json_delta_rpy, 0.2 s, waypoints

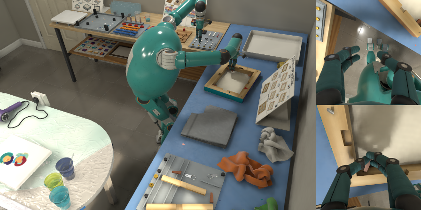R 537 37 845, -2 -9 -100, -54 -84 9, 0, tips 0 -5 145, 12 3 145, -12 11 147. L 294 137 1052, 0 1 -100, -1 -100 -1, 40, tips 0 29 146, 12 -28 147, -12 -28 147. Base. Camera 71 -1647 2027, -5 74 -67, 100 1 -7

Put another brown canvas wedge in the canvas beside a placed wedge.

{"right": {"position": {"x": -1.5, "y": 1.3, "z": -2.0}, "rotation": {"roll": 0.1, "pitch": 0.0, "yaw": 0.1}, "thumb": {"thumb_x": 0.0, "thumb_y": 7.2, "thumb_z": -3.3}, "index": {"index_x": 0.0, "index_y": -3.9, "index_z": -1.7}, "middle": {"middle_x": 0.0, "middle_y": -7.4, "middle_z": -2.9}}, "left": {"position": {"x": -0.1, "y": 0.1, "z": 0.2}, "thumb": {"thumb_x": 0.0, "thumb_y": 0.0, "thumb_z": 0.1}, "index": {"index_x": 0.0, "index_y": 0.3, "index_z": 0.4}, "middle": {"middle_x": 0.0, "middle_y": 0.3, "middle_z": 0.4}}, "base": {"forward": -0.1, "left": -0.2, "turn_left": 0.0}}
